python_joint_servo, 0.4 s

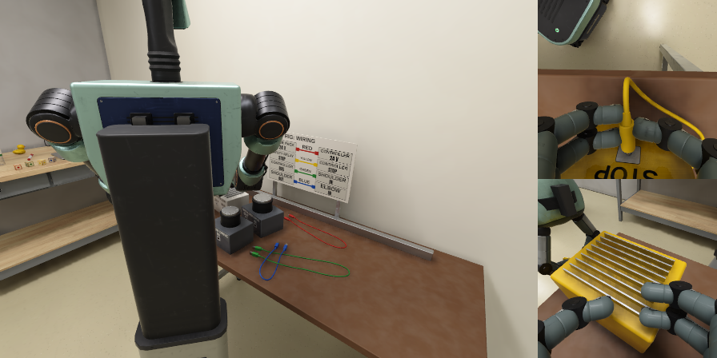R joints 33 -6 41 54 -66 -4, 611 4 119, 21 79 -57, 97 -24 3, 21, tips 0 -20 129, 12 19 131, -12 17 129. L joints 29 -7 52 5 -81 -139, 547 129 41, -2 -19 -98, 78 61 -13, 5, tips 0 12 128, 12 -10 130, -12 -11 130. Torso joints 885. Base. Camera -604 -105 717, 91 -19 -38, -19 -98 2
right.servo_j([0.577, -0.097, 0.721, 0.934, -1.146, -0.069])
right.gripper.move(0.021)
right.move_thumb(0.000, -0.020, 0.129)
right.move_index(0.012, 0.019, 0.131)
right.move_middle(-0.012, 0.017, 0.129)
left.servo_j([0.502, -0.122, 0.900, 0.082, -1.419, -2.426])
left.gripper.move(0.005)
left.move_thumb(0.000, 0.012, 0.128)
left.move_index(0.012, -0.010, 0.130)
left.move_middle(-0.012, -0.011, 0.130)
torso.move(0.885)
base.move(0.000, 0.000, 0.000)

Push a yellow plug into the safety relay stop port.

right.servo_j([0.616, -0.091, 0.605, 0.966, -1.119, -0.120])
right.gripper.move(0.033)
right.move_middle(-0.012, 0.040, 0.139)
left.servo_j([0.540, -0.128, 0.841, 0.080, -1.398, -2.429])
left.gripper.move(0.000)
left.move_thumb(0.000, -0.003, 0.119)
left.move_index(0.012, 0.003, 0.122)
left.move_middle(-0.012, 0.003, 0.122)
torso.move(0.884)
